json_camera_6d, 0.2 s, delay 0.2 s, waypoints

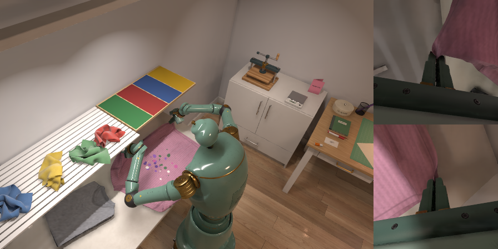R -124 -20 2043, -58 46 68, -45 -87 20, 3. L -438 155 1715, -76 4 65, 16 98 13, 4. Base. Camera 2302, 8 -71 -70
{"right": {"position": [-0.124, -0.020, 2.043], "rotation": [-0.679, 0.191, -0.709, -0.453, -0.869, 0.199], "gripper": 0.003}, "left": {"position": [-0.438, 0.155, 1.715], "rotation": [0.637, -0.197, 0.746, 0.155, 0.980, 0.127], "gripper": 0.004}, "base": [0.000, 0.000, 0.000]}

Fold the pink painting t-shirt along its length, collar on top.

{"right": {"position": [-0.106, -0.013, 2.030], "rotation": [-0.589, 0.408, -0.698, -0.592, -0.806, 0.028], "gripper": 0.004}, "left": {"position": [-0.399, 0.168, 1.686], "rotation": [0.607, -0.454, 0.652, 0.347, 0.890, 0.297], "gripper": 0.006}, "base": [0.000, 0.000, 0.000]}
